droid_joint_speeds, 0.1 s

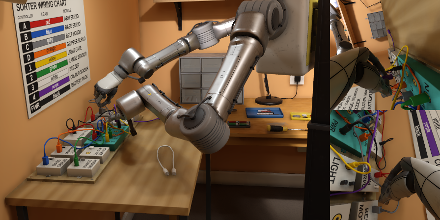R joints 74 10 -85 64 46 -34 1, 757 177 90, 49 -9 -87, 19 98 0, 0, tips 19 45 122, 20 55 123, 7 48 68, -11 46 60. L joints 0 50 -17 120 71 -27 -95, 599 290 94, 90 -8 -44, 6 100 -7, 0, tips 18 -41 121, 19 -62 124, 7 -49 68, -11 -46 60. Torso joints 761. Base. Camera -345 1419 545, 52 -81 -28, -85 -53 -4

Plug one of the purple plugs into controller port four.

[0.01, 0.02, 0.00, 0.01, 0.03, 0.00, -0.02, 0.99, 0.000, 0.000, 0.000, 0.000, 0.000, 0.000, 0.000, 0.000, 0.000, 0.000, 0.000, 0.000, 0.03, -0.02, -0.08, -0.14, 0.14, 0.09, -0.20, 1.00, 0.000, 0.000, 0.000, 0.000, 0.000, 0.000, 0.000, 0.000, 0.000, 0.000, 0.000, 0.000, 0.000, 0.000, 0.000, 0.00]
